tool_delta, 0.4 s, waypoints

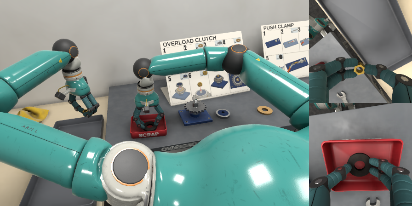R -54 488 609, 0 100 0, -100 0 -9, 37, tips 0 -28 146, 12 26 147, -12 26 147. L -280 402 577, 0 100 0, -88 0 48, 10, tips 0 15 129, 12 -13 130, -12 -13 130. Base. Camera 515, -4 54 84, 100 7 0

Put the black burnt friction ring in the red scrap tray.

R501501492500500499503t500497500i500504500m500503500 L500500500500500500490t500497498i500502498m500503498 B500500500
